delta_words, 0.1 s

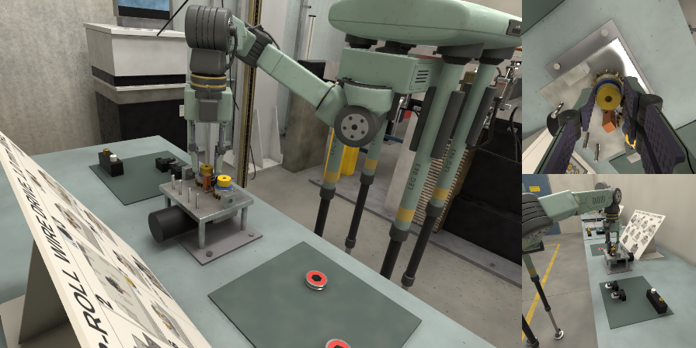R -85 263 588, 0 100 1, 99 0 16, 30. Base. Camera 390, 4 43 90, 100 -9 0

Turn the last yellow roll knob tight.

R up 10 ccw 13 B500500500
